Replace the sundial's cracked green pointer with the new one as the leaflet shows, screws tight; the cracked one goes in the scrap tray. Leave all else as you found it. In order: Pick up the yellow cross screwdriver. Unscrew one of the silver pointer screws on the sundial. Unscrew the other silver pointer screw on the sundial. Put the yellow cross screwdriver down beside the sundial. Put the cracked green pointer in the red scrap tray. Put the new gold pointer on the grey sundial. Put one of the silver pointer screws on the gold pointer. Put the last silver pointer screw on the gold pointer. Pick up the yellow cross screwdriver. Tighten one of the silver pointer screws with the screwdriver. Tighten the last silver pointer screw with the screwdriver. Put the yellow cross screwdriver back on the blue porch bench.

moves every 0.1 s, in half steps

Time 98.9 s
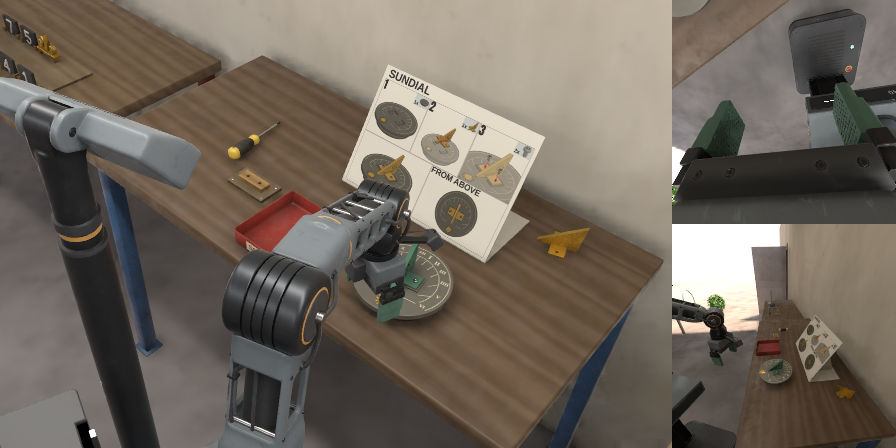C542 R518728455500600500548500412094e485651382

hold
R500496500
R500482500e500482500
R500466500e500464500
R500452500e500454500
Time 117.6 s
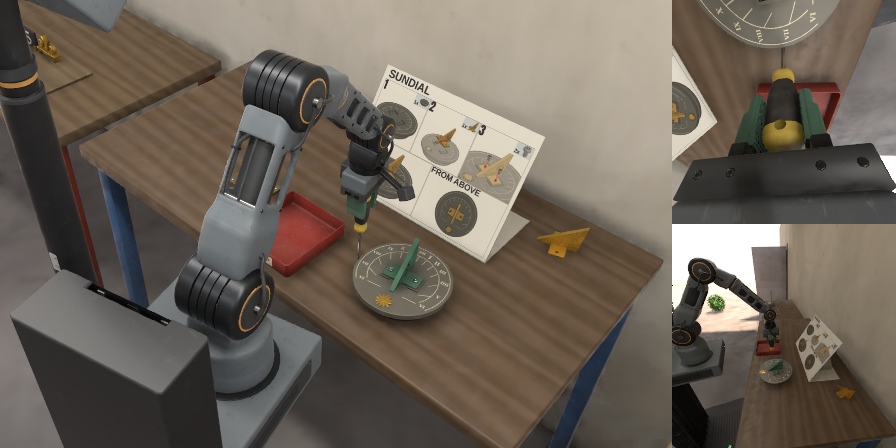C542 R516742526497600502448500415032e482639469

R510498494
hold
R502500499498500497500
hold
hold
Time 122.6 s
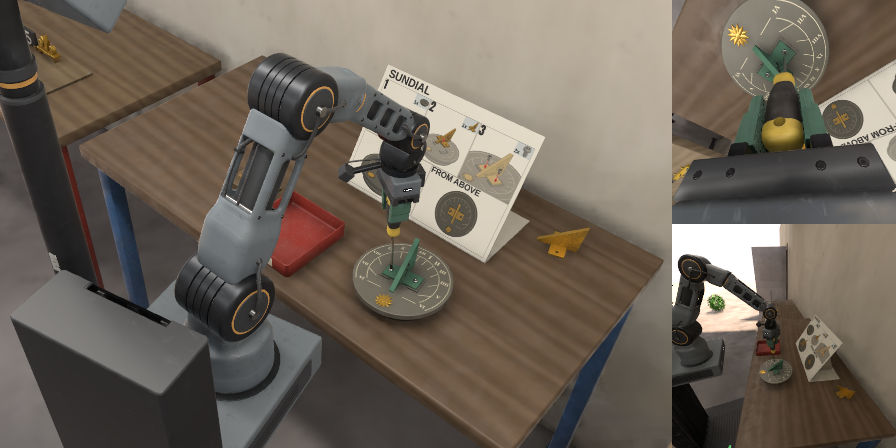C542 R531735515501600500462500593031e485637463

R501496497501426502500
R499490498501478502500
R497488502500544500500
R498492504500594500500
R499498506500616500500
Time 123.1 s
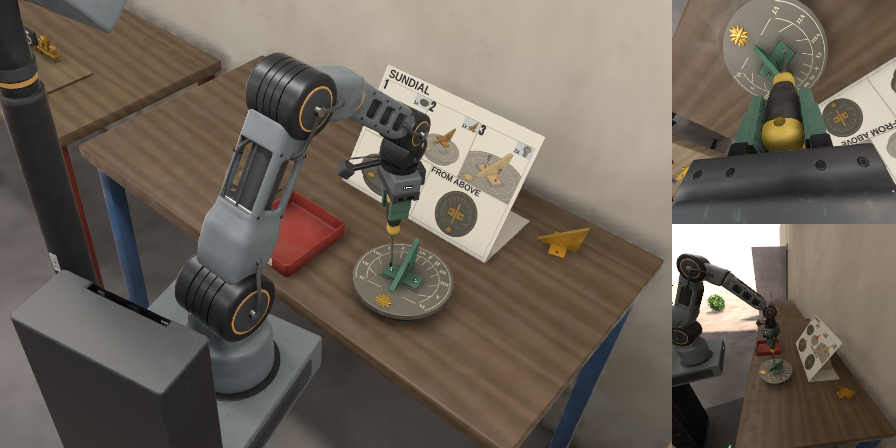C542 R531733516500600500483500599031e485636462

R500500504500620500500
R500502504500622500500
R502500506501622502500
R503500505501622502500
R504500502500622500500
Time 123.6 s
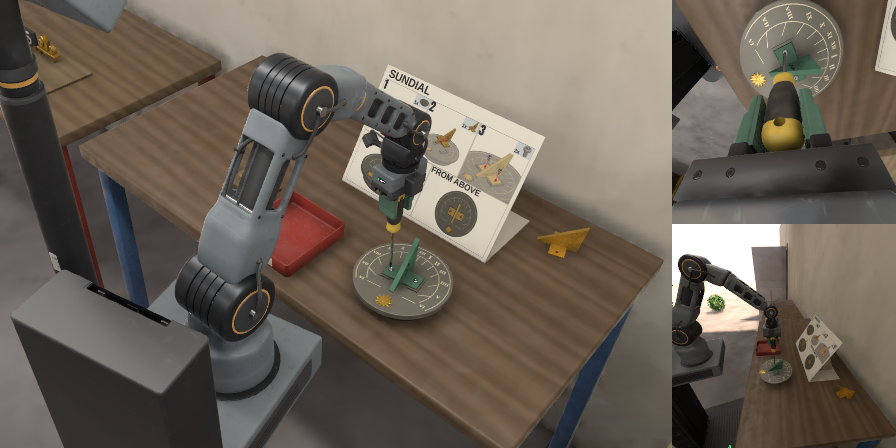C542 R531733517500600500573500568031e485636463

R504500502498622501500
R504500502498622501500
R506500501500622500500
R504500500500622500500
R503498498500622500500
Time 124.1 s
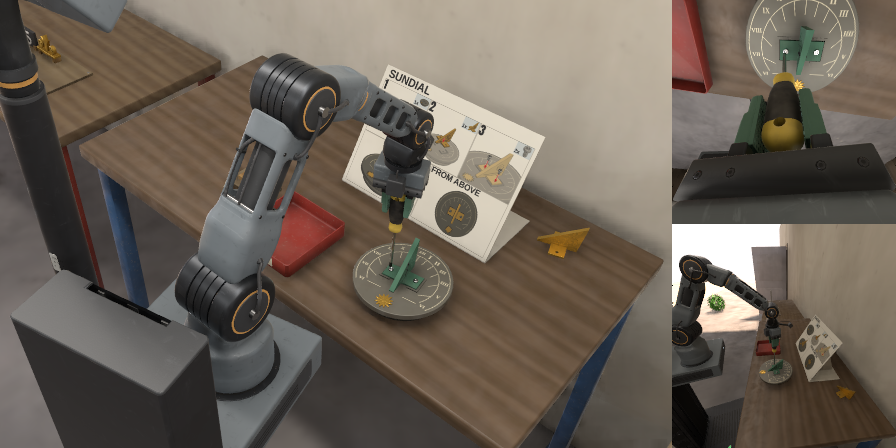C542 R532733517500600500590500456031e486637463

R505498497500622500500
R505498497500622500500
R502500496500622500500
R501500494500622500500
R501498494500622500500
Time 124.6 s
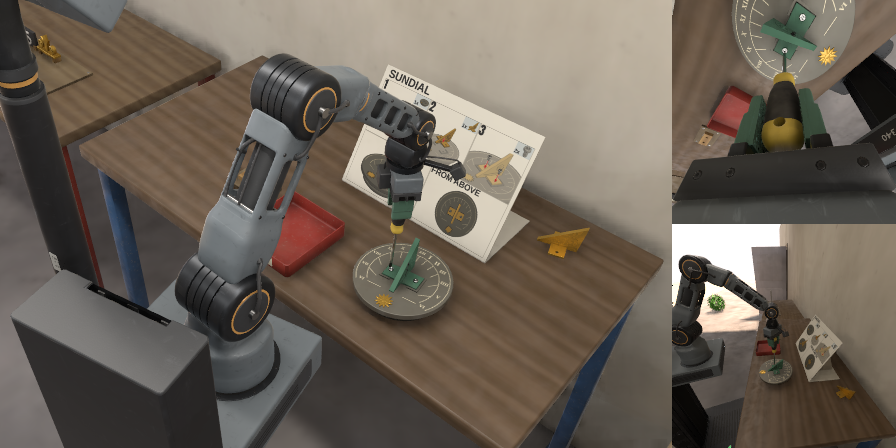C542 R533733516500600500502500400031e486637463

R500498496500622500500
R500500496500622500500
R498500497500622500500
R497500495500616500500
R498500497500574500500
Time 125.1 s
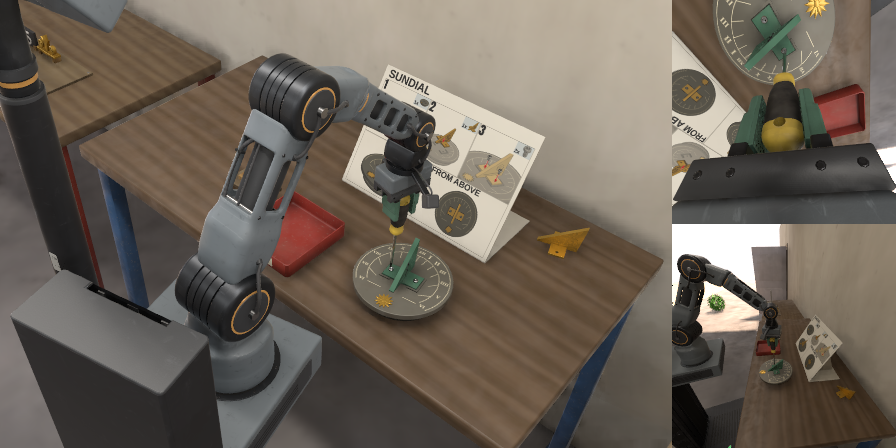C542 R532733515500600500414500449031e486636462

hold
R500500500500504500500
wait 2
R500498500500500500500
R503500501
R503508501
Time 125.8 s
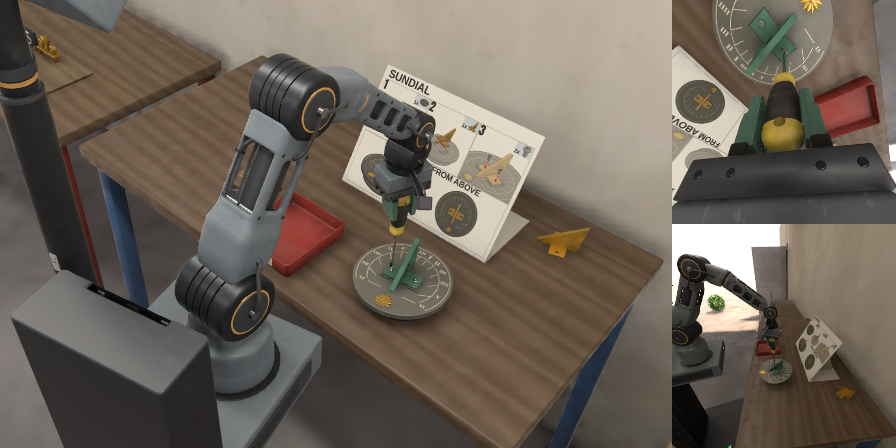C542 R533733515500600500412500453031e486636462

R500516500500492500500
R500512500500452500500
R501506502500408500500
R502506503500384500500
R500506504500378500500
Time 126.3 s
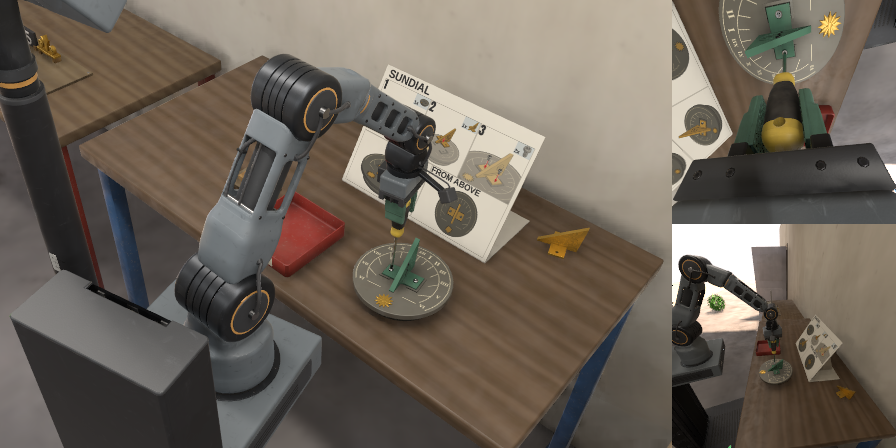C542 R533735515500600501458501409031e486637463

R500506504500376500500
R499506506498376501500
R499506506498376501500
R498506504500376500500
R497506502500376500500
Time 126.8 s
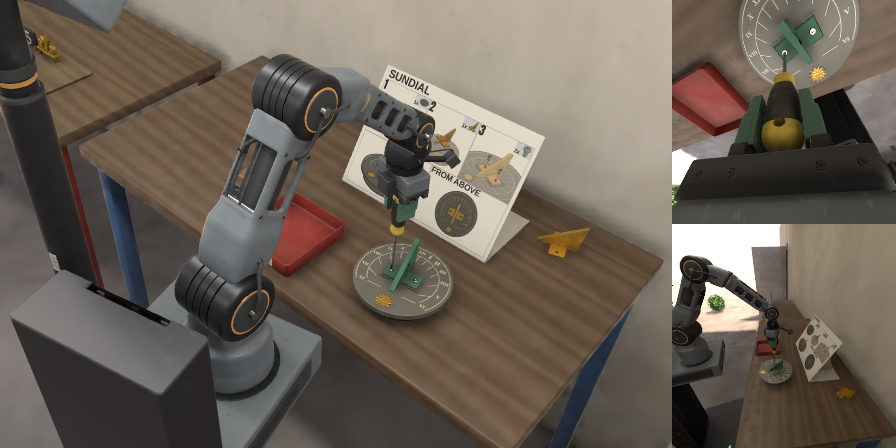C542 R533734516500600500553500415031e487637464

R495506503500376500500
R494506502498378501500
R496506500500378500500
R496506498500376500500
R496506498500376500500
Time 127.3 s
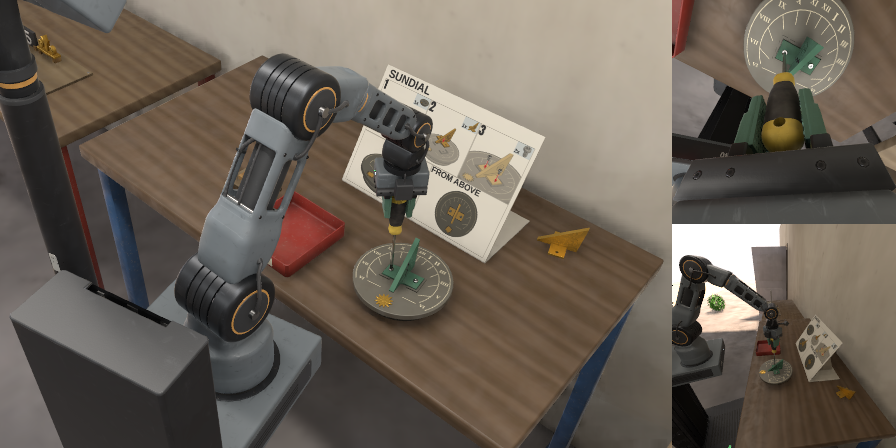C542 R532734517500600500598500520031e486637463

R496506498498376501500
R496506498498376501500
R498506497500376500500
R497506495500376500500
R497506495500376500500
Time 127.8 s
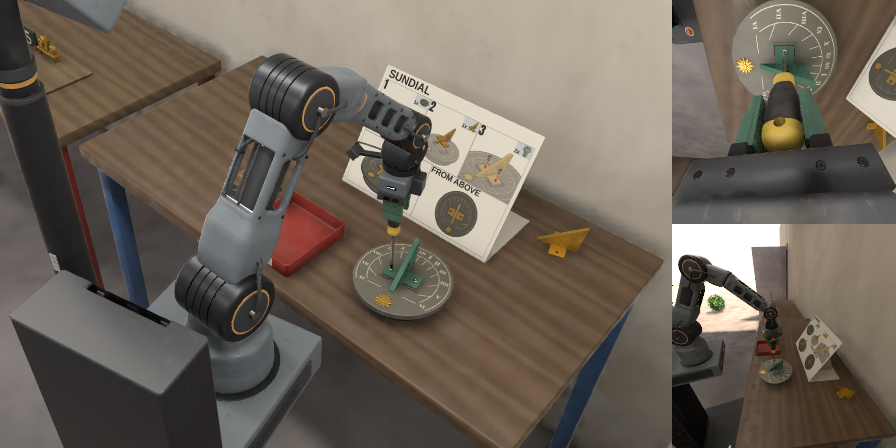C542 R531734516500600500527500596031e486637463

R500506496500376500500
R501506497500376500500
R501504497500384500500
R502498499500426500500
R502490499500478500500
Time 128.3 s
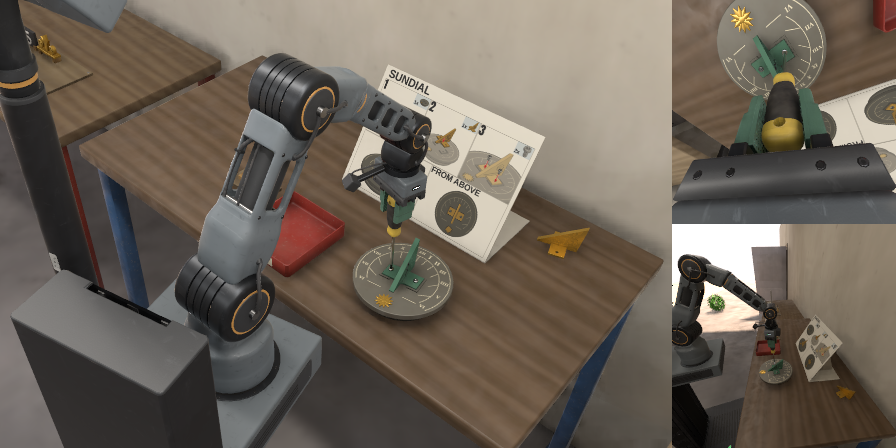C542 R531734515500600500445500583031e485637463

R501488502500544500500
R499492503500592500500
R498498504500616500500
R499500503500620500500
R499500503500622500500
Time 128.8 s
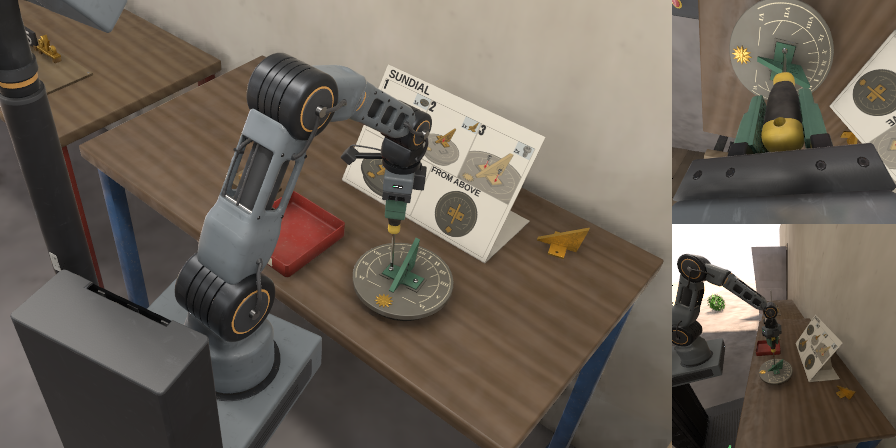C542 R531733516500600500515500599031e485636462

R502498503500622500500
R503498505500622500500
R502500503500622500500
R502500503500624500500
R504500502500622500500
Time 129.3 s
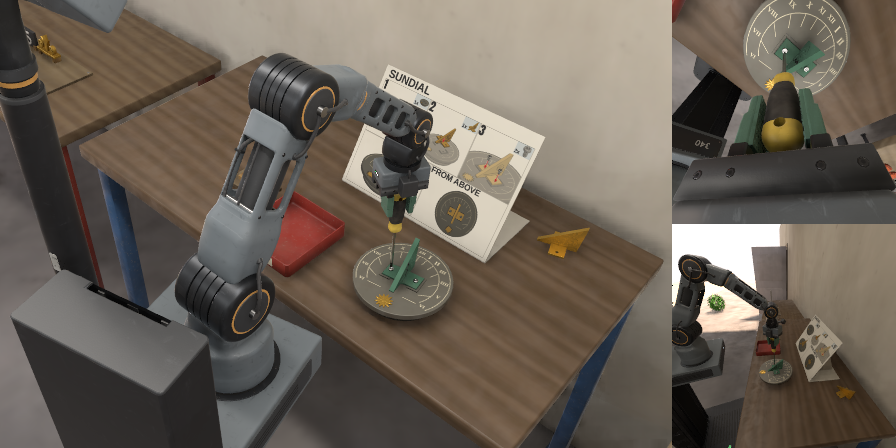C542 R532733517500600500598500520031e485637463

R504500500500622500500
R504502500500622500500
R503502498500622500500
R503500498500622500500
R505500497500622500500
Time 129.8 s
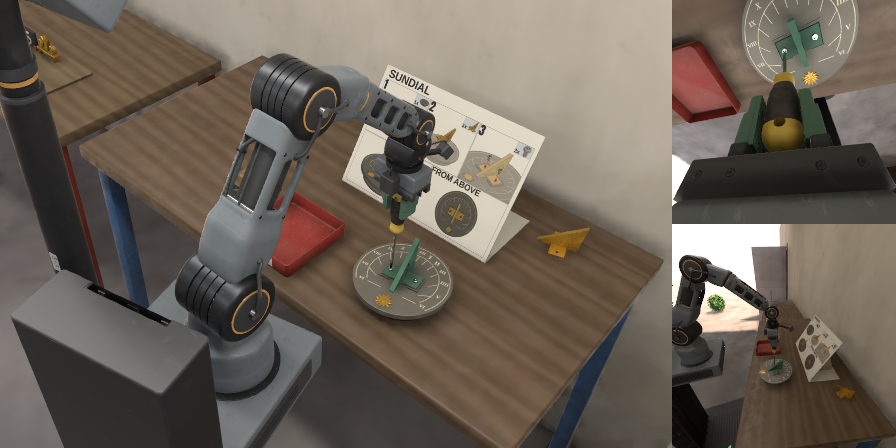C542 R533733516500600500563500422031e486637463

R502500496500622500500
R501500494500622500500
R500498496500622500500
R500498496500624500500
R498500497500624500500
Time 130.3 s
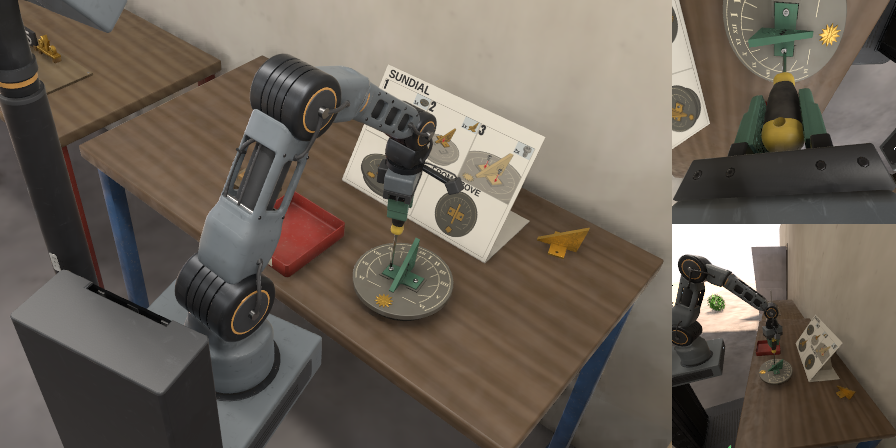C542 R533733515500600500459500409031e486637463

R498500497500622500500
R498500497500614500500
R499506498500574500500
R498514501500520500500
R499512503500456500500
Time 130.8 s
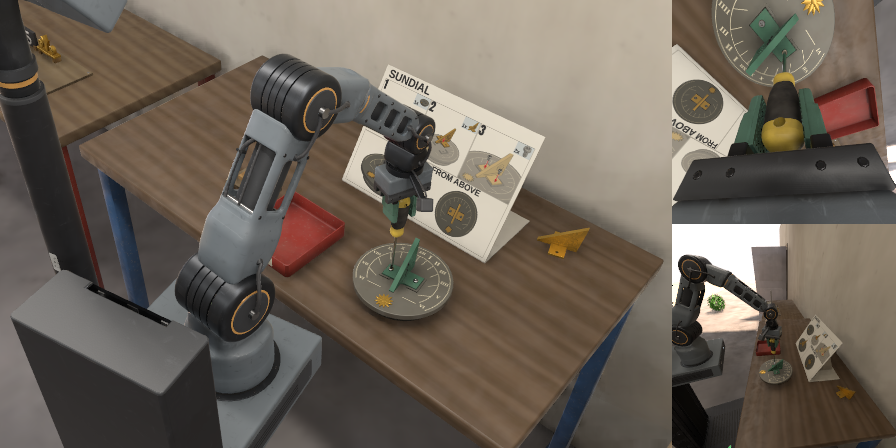C542 R533734515500600500413500451031e486637463

R499506503500406500500
R502506503501382502500
R500506504501376502500
R500506504501376502500
R498506504500376500500
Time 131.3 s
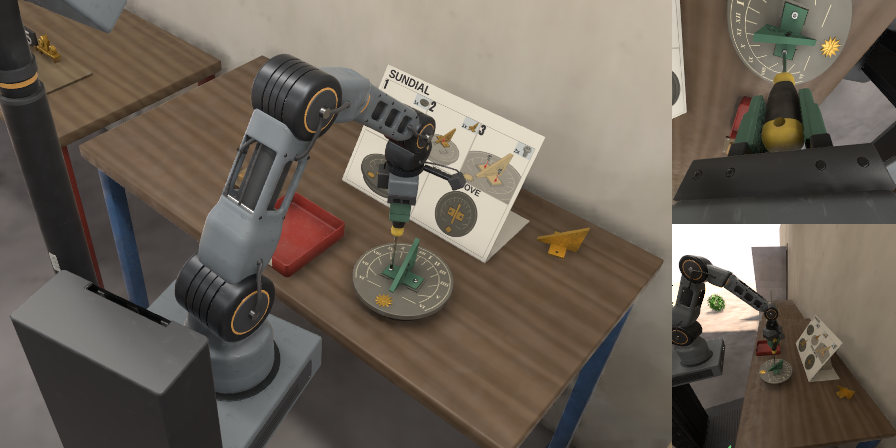C542 R533734516500600500490500400031e486637463

R498506504500376500500
R498506504500376500500
R497506502499376503500
R497504502498374501500
R494504502498374501500
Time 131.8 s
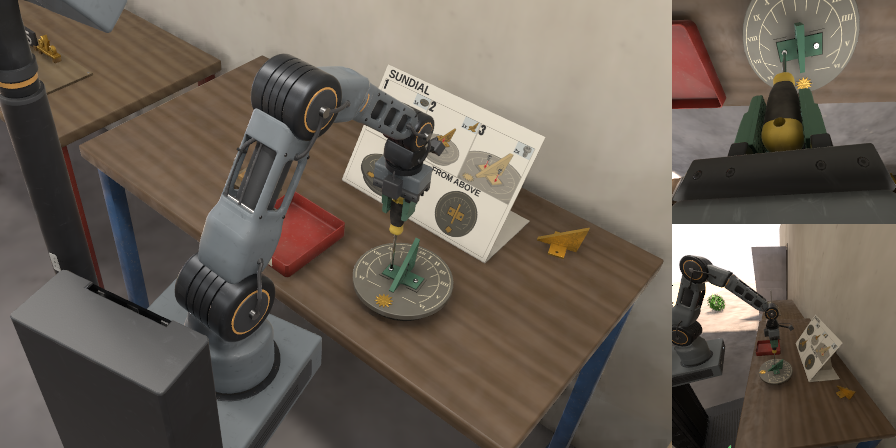C542 R533734517500600500590500456031e486637463

R496504500500376500500
R494504499500376500500
R496506498498376501500
R496506498498374501500
R498504497498374501500
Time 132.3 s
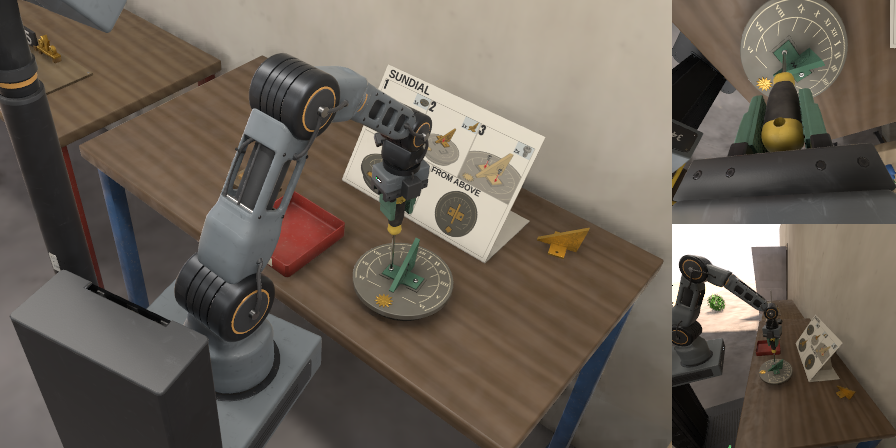C542 R532734516500600500580500560031e486637463

R498504497500376500500
R498506497500376500500
R498506497500376500500
R500506496500376500500
R500506496500376500500
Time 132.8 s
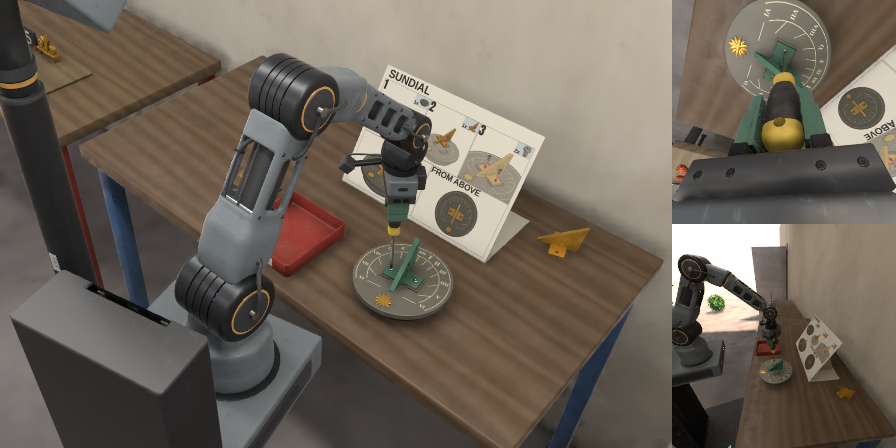C542 R531734516500600500483500599031e485637463

R501506497500384500500
R501506497500424500500
R502506499500468500500
hold
hold
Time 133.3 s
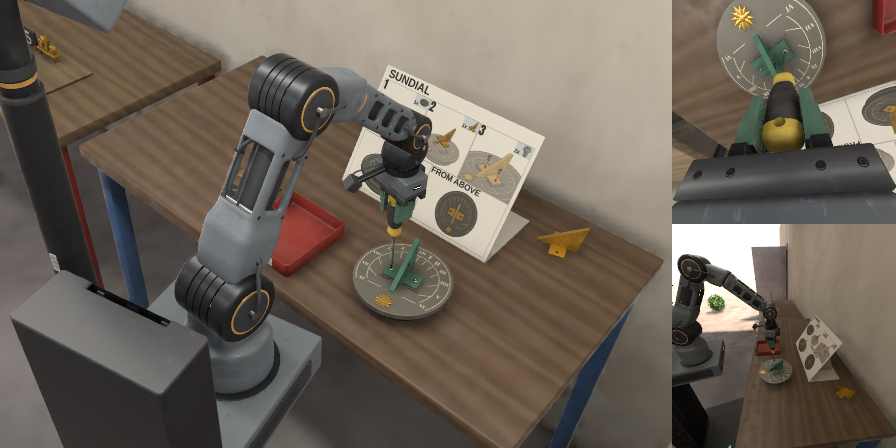C542 R531734515500600500442500582031e485637462

R500496500
R501488502500508500500
R501486502500548500500
R499494503500592500500
R499498503500616500500
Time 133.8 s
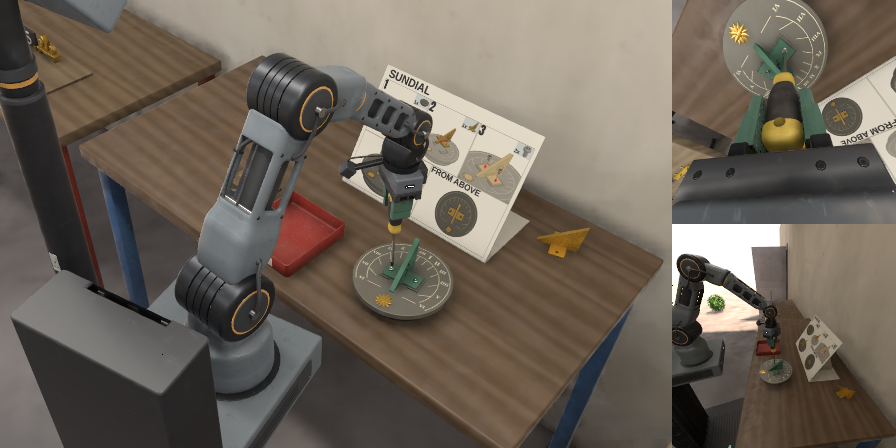C542 R531733516500600500483500598031e485636462

R499500503500622500500
R499498503500622500500
R499500503500622500500
R502500503500622500500
R502500503500622500500
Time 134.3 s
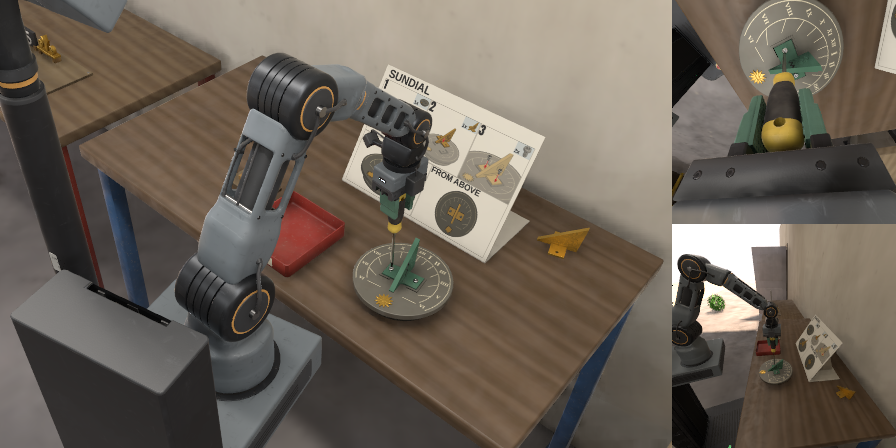C542 R532732516500600500580500560031e485636462

R504500502501622502500
R504500502501622502500
R503500501500622500500
R502502499498622501500
R502500499500622500500
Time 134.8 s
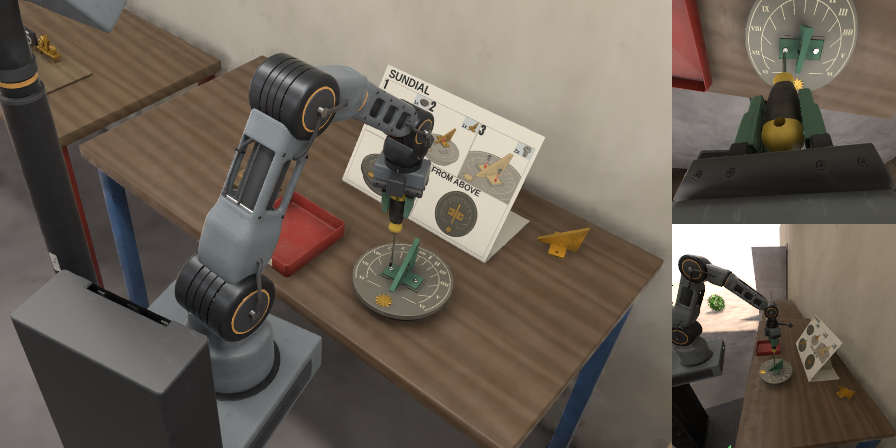C542 R532733516499600500590501456031e486637463

R504500500500624500500
R503498498500622500500
R502500496500622500500
R501500494500622500500
R501500494500622500500
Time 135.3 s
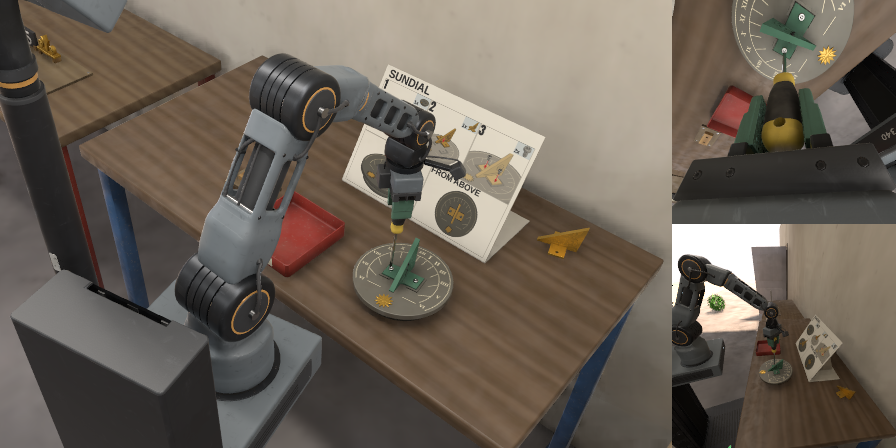C542 R533733516500600500502500400031e486637463

R500498496500622500500
R498498497500624500500
R499498498500622500500
R499500498500614500500
R499508498500574500500
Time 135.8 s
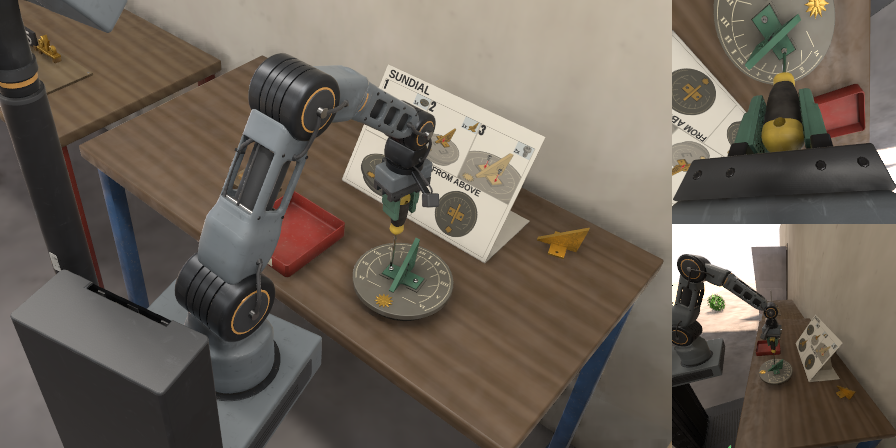C542 R533733515500600500414500449031e486636462

R499514498500522500500
R501512502500456500500
R499506503500406500500
R500504504501382502500
R500504504501376502500
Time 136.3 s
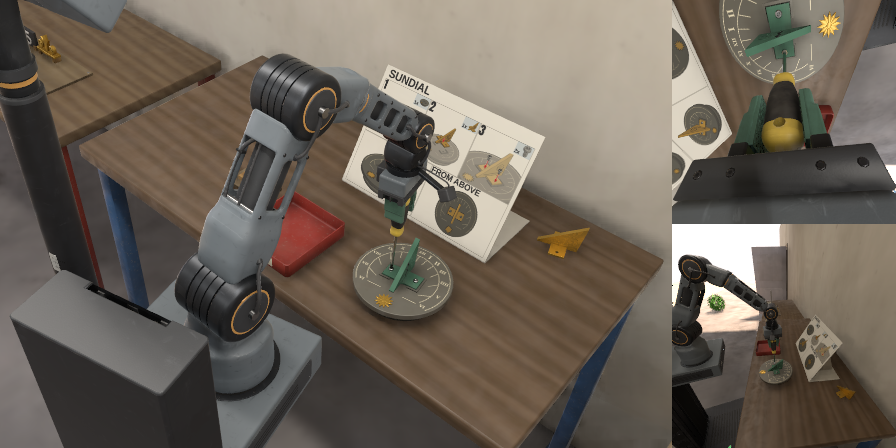C542 R533734515501600500459500409031e486637463

R499504506501376502500
R498504504501376502500
R498504504501376502500
R498504504499376503500
R495504503498376501500
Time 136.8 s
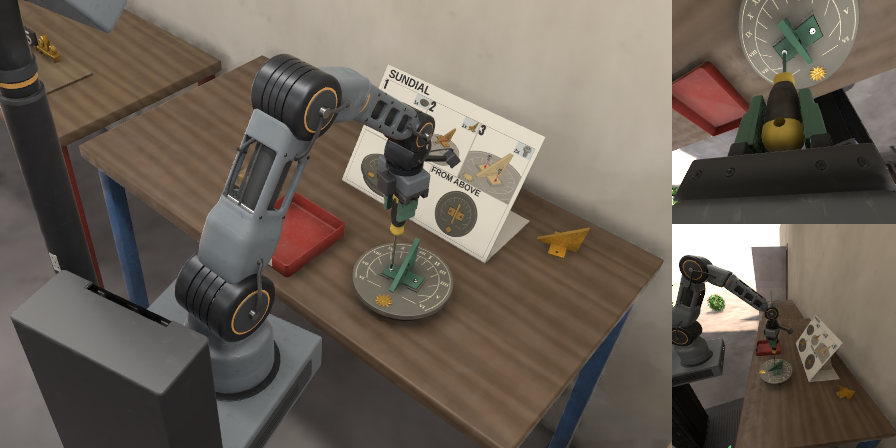C542 R533734516500600500562500422031e486637463

R494504502500376500500
R496504500501376502500
R496504500499376503500
R496504500498376501500
R494504499500376500500
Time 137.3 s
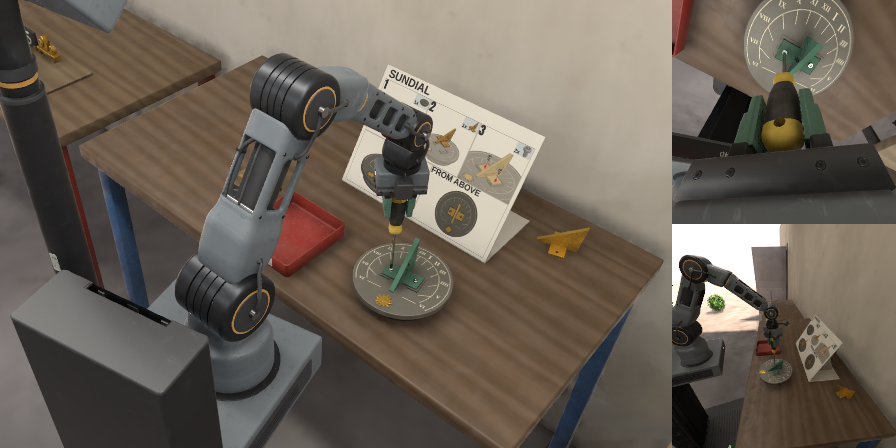C542 R532734517500600500598500520031e486637463

R496504498500376500500
R498504497498376501500
R498504497498376501500
R500504496500376500500
R500504496500376500500
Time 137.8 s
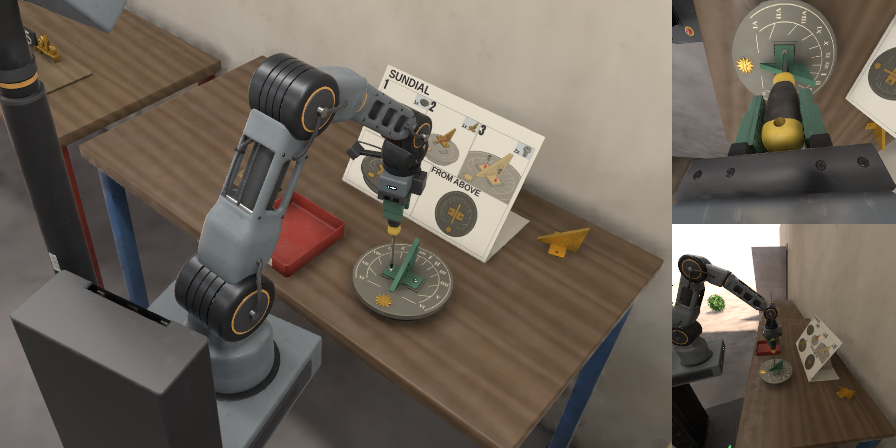C542 R531734516500600500537500593031e486637463

R500504496500376500500
R500506496499376498500
R500504496500384500500
R501496497500426500500
R502488499500478500500
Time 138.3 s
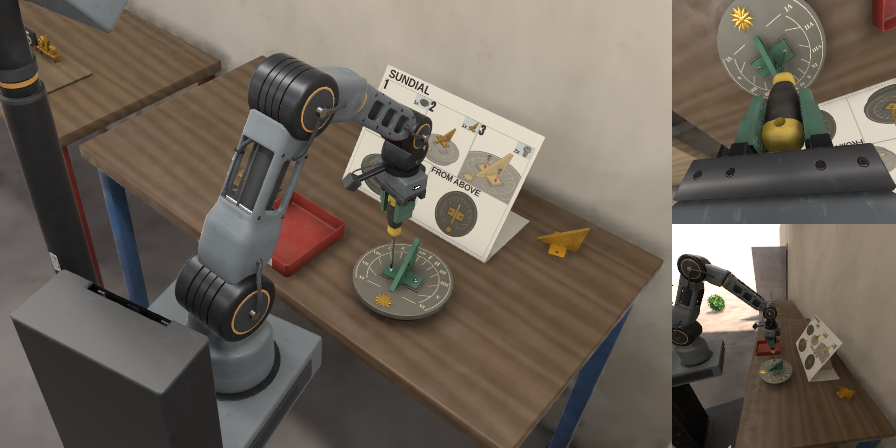C542 R531734515500600500444500583031e485636462

R500488500500542500500
R499494503500592500500
R499498503500616500500
R500500504500622500500
R500498504500622500500
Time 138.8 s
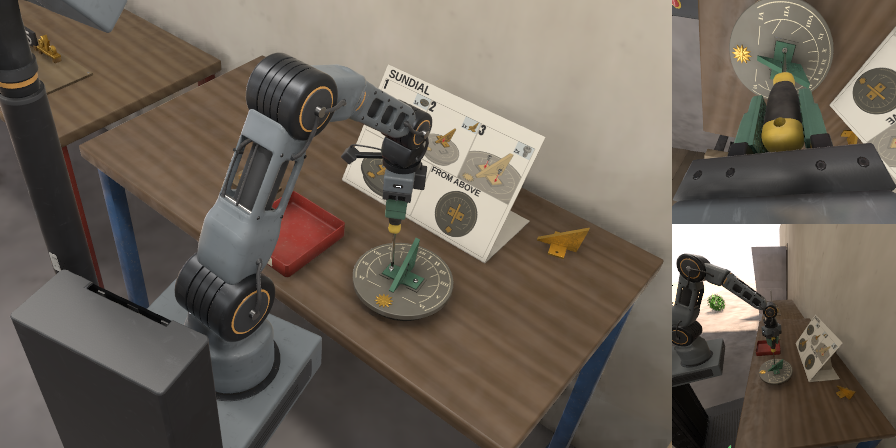C542 R531732516500600500516500599031e485636462

R500500504500622500500
R502500503501622502500
R502500503501622502500
R504498502500622500500
R503500501498622501500
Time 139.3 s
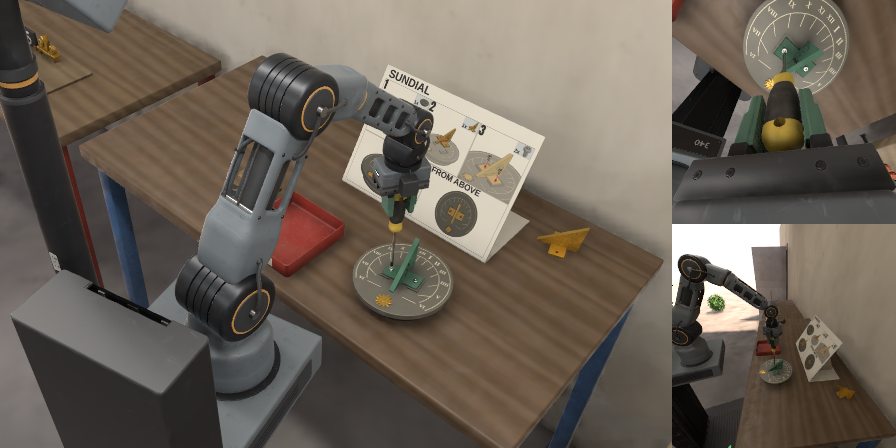C542 R532732516500600500598500521031e485636463

R503500501500622500500
R503500501500622500500
R502500499500624500500
R502500499500622500500
R503500498500622500500
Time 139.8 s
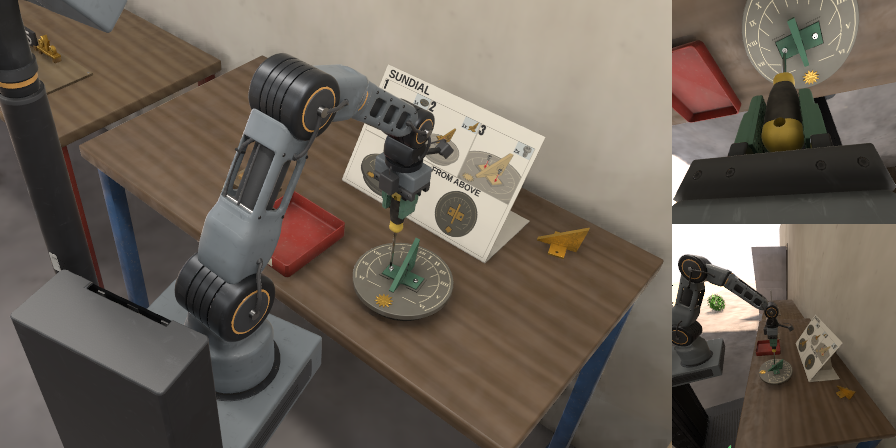C542 R533732516500600500563500422031e486637463

R502500496500622500500
R502500496501622502500
R501500497500622500500
R501498497500624500500
R498498497500622500500
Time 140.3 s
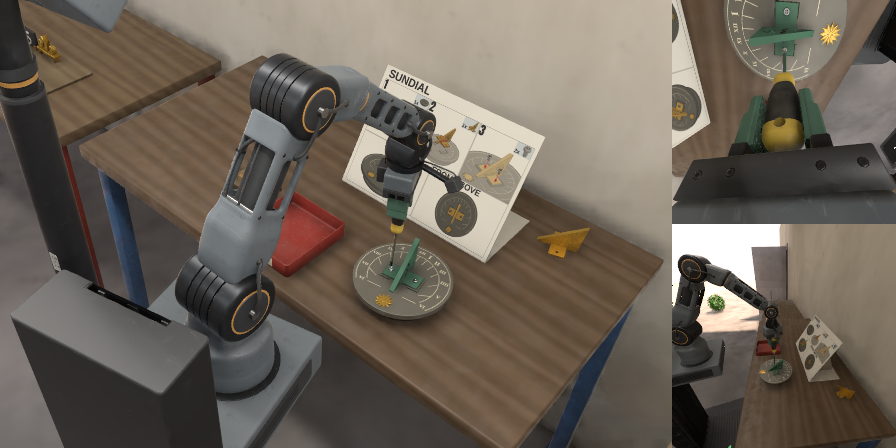C542 R533732515500600500459500409031e486637462

R498500497500622500500
R498500497500614500500
R499500498500574500500
hold
R500500500500504500500
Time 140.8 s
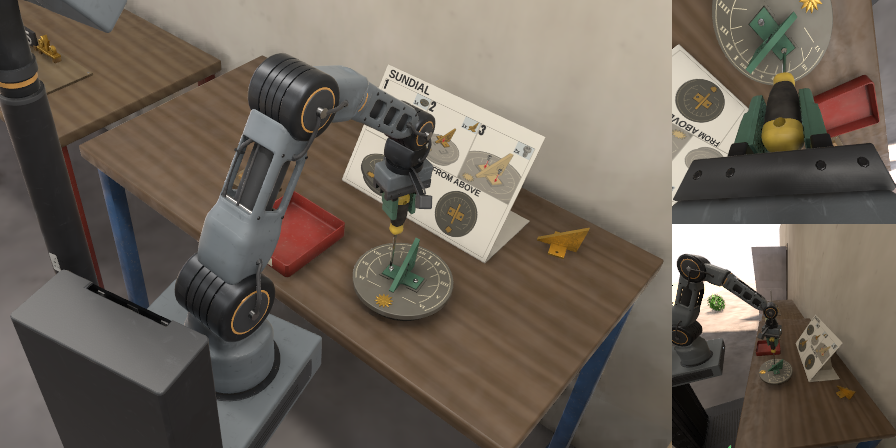C542 R532733515500600500412500453031e485636462

R500500500500500500500
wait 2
R502498499
R502500499
R502506499
R502514499500494500500
R503512501500452500500
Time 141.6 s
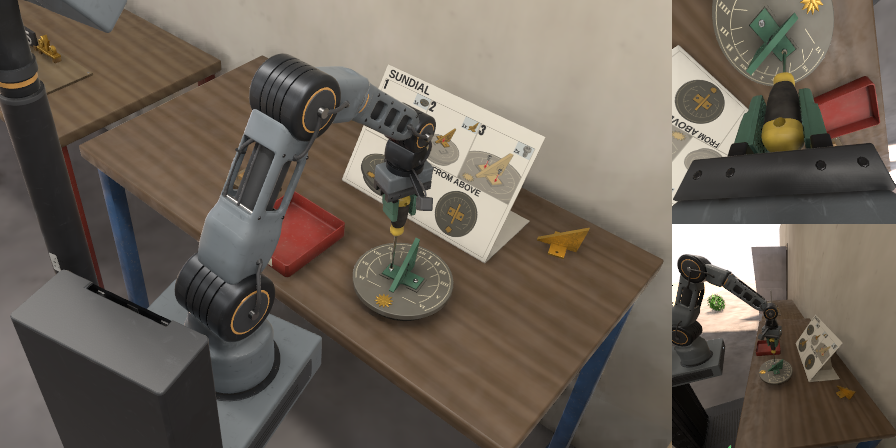C542 R533734515500600500412500452031e486637462

R502504503500408500500
R500504504500382500500
R500504504500378500500
R499504503500376500500
R498504504500376500500
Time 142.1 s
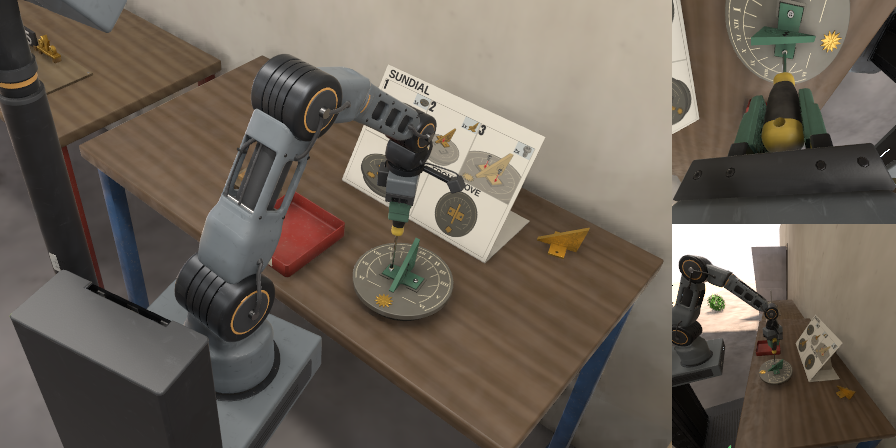C542 R533734516500600500490500401031e486637463

R498504504500376500500
R497504502500378500500
R497504502498378501500
R497504502498376501500
R496504500498376501500
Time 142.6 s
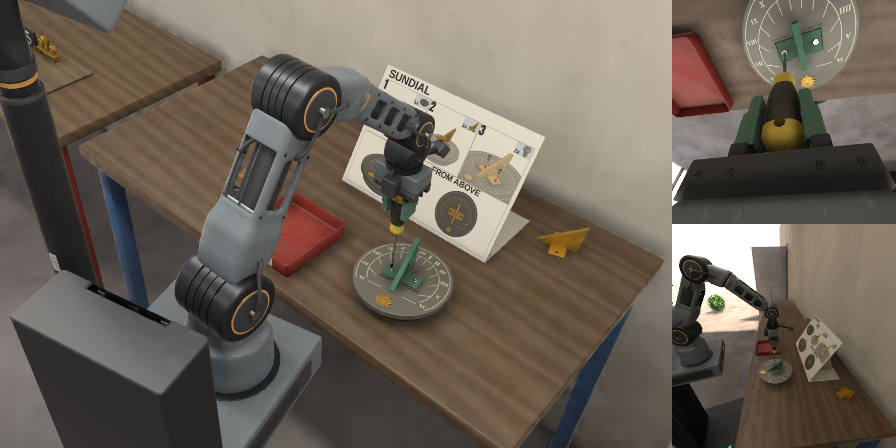C542 R533734517500600500584500446031e486637463

R496504500500378500500
R496504498500378500500
R496504498500376500500
R496504498500376500500
R497504499499376498500
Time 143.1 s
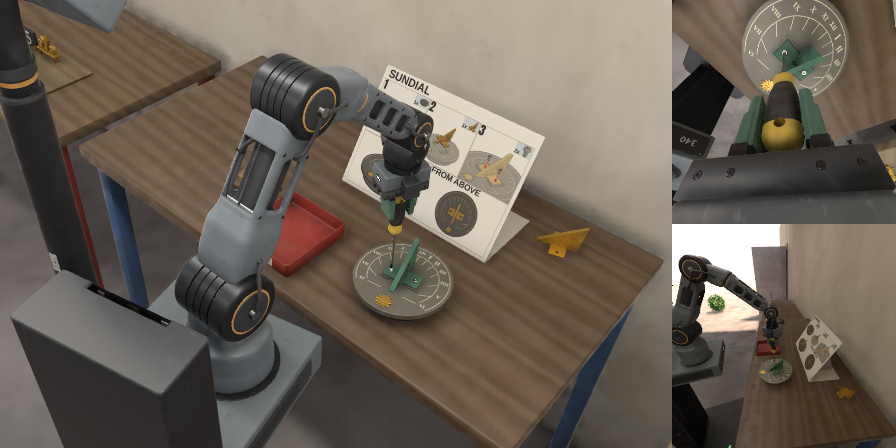C542 R532734516500600501586500551031e486637463

R499504498499378498500
R498504497500378500500
R500504496500376500500
R500504496500376500500
R500504496500376500500
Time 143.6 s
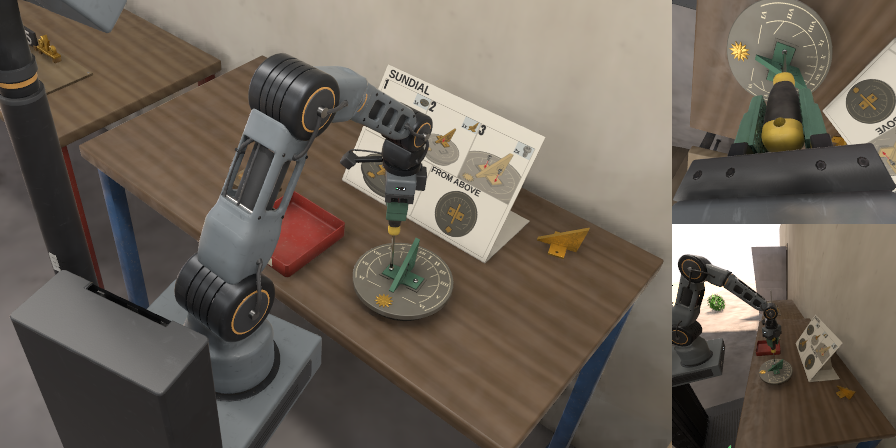C542 R531734516500600500494500600031e486637463

R501502497502384499500
R501496497500426500500
R502488499500478500500
R500488500500544500500
R499494503500594500500
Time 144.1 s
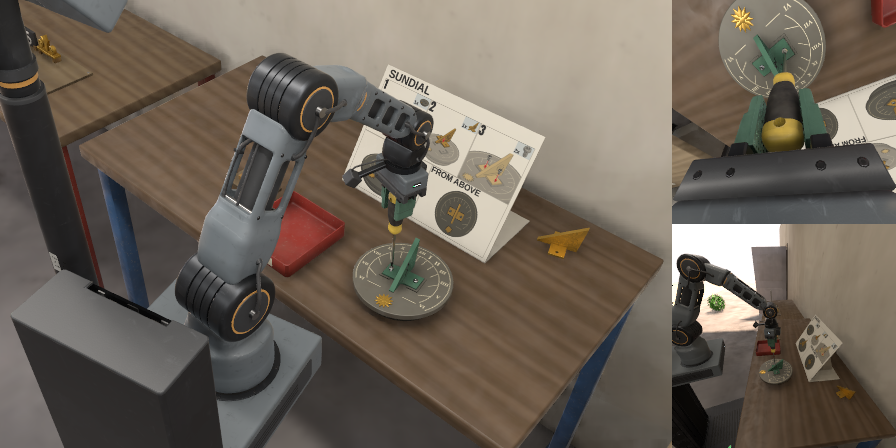C542 R532732515500600500454500589031e485636462

R499498506500618500500
R500500504500620500500
R501498502500620500500
R501500502500622500500
R502500503500622500500
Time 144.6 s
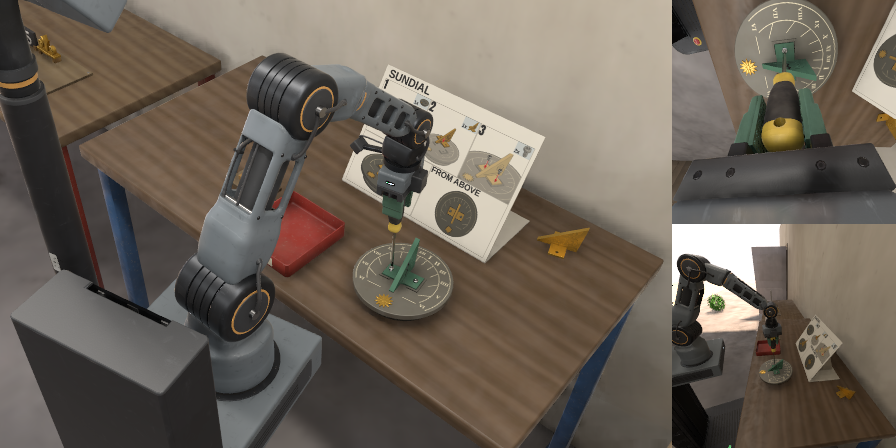C542 R532732516500600500547500589031e485636462

R502500503500622500500
R502498503500622500500
R503500501500624500500
R503500501498622501500
R504500500500622500500
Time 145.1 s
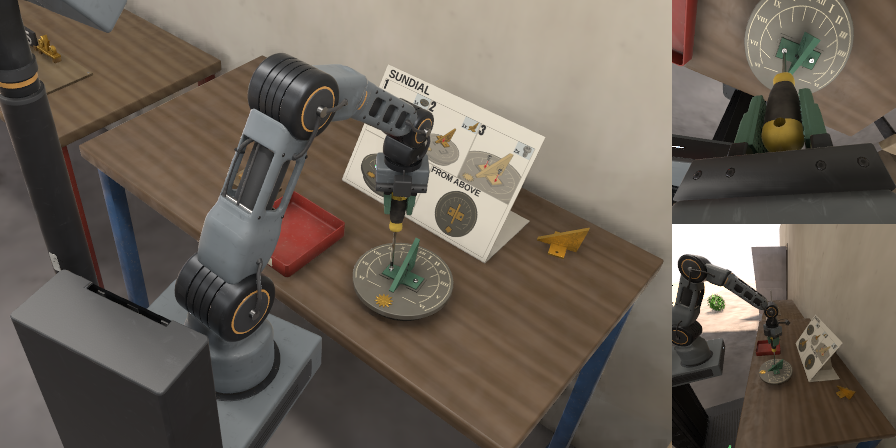C542 R532732516500600500599500488031e485637463

R504500500500622500500
R503502498500624500500
R502500496501622502500
R502500496500622500500
R501498497500622500500
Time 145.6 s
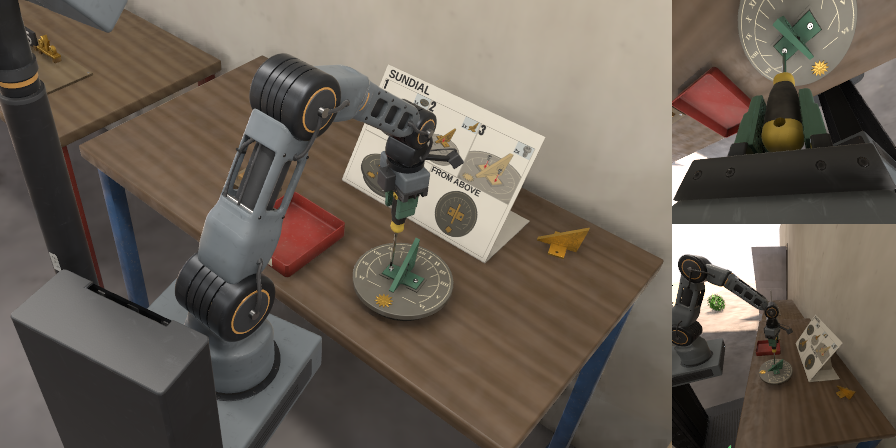C542 R533732516500600500534500406031e486637463

R501500497500622500500
R500498496500622500500
R500498496500622500500
R498498497500622500500
R498500497500614500500
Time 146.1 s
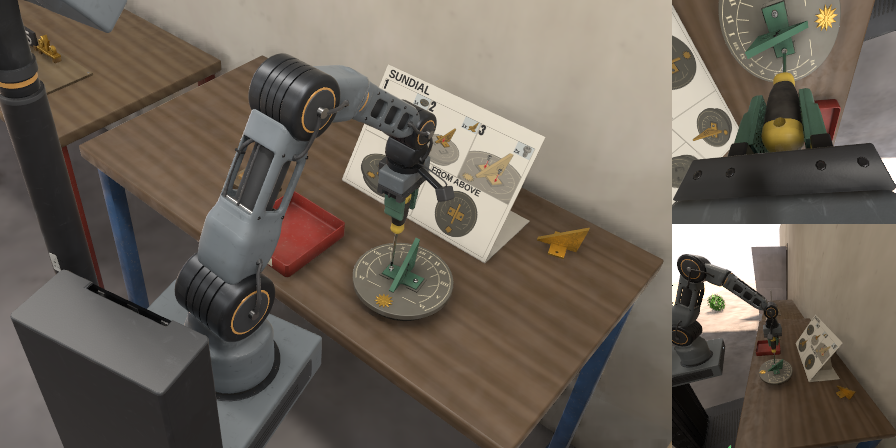C542 R533732515500600500432500427031e486636462

R499508498500574500500
R500514500500522500500
R503512501500456500500
R503504501500406500500
R502504503500382500500
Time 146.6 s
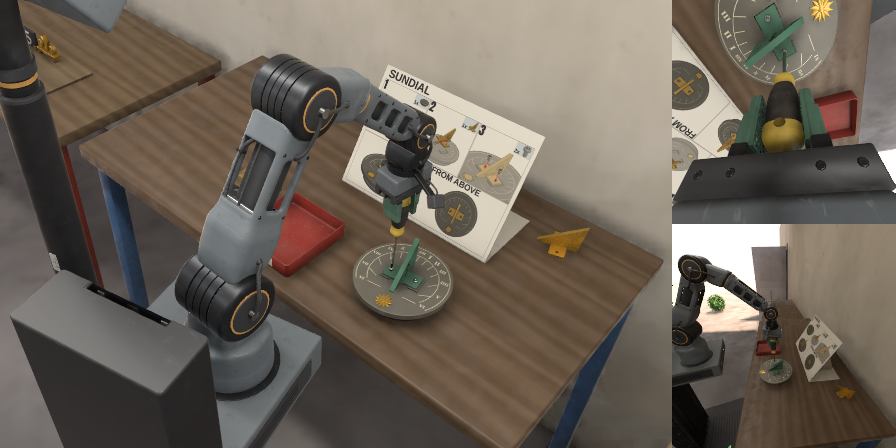C542 R533734515500600501431500427031e486637463

R500504504500378500500
R499504503500376500500
R498506504500374500500
R498506504500374500500
R498506504500376500500
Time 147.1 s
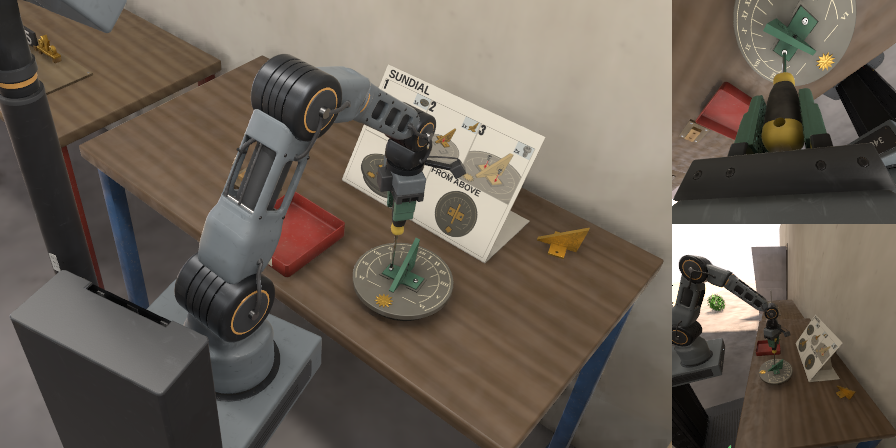C542 R533734516500600500534500406031e486637463

R497504502500376500500
R497504502500376500500
R496504500500376500500
R497504499500376500500
R497504499500376500500
